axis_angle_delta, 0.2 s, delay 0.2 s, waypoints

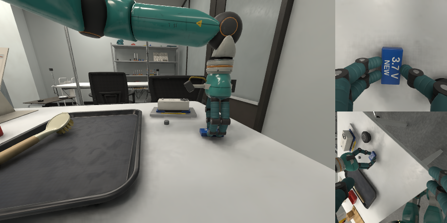R 437 -257 960, 23 60 -77, -27 -72 -64, 109, tips 0 -64 145, 12 63 146, -12 62 147. L 514 39 773, 0 0 -100, 95 33 0, 25, tips 0 21 145, 12 -21 146, -12 -21 146. Base. Head 22 17. Camera 177 36 918, 88 36 -29, 38 -92 0

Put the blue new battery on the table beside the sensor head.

right position: 0.0 0.0 0.0; gripper: 11.0; thumb: 0.0 0.0 0.0; index: 0.0 0.0 0.0; middle: 0.0 -0.1 0.0
left position: 0.0 0.0 -0.5; gripper: 1.1; thumb: 0.0 -0.7 -0.2; index: 0.0 0.6 -0.1; middle: 0.0 0.5 -0.2
base: 0.0 0.0 0.0
head: 0.2 -0.1
